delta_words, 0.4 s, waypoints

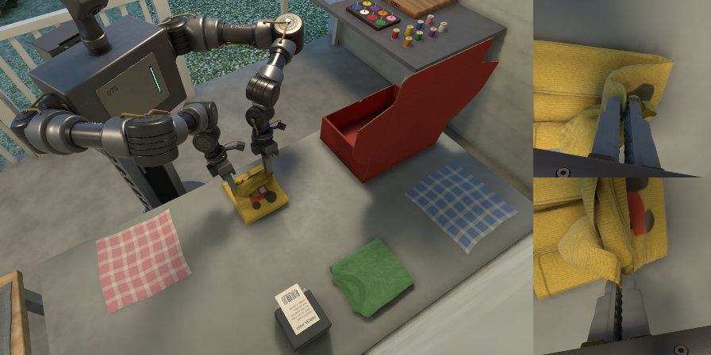R -160 886 595, 26 94 -22, 47 -32 -82, 3. L -37 885 662, 8 94 -33, 48 -33 -82, 6. Base. Camera 1777, -4 82 58, 100 5 0

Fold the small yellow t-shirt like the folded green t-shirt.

R left 14 down 39 away 23 tipnear 3 tipright 1 close 2 L left 14 down 41 away 24 tipnear 2 tipright 1 open 1 B500500500
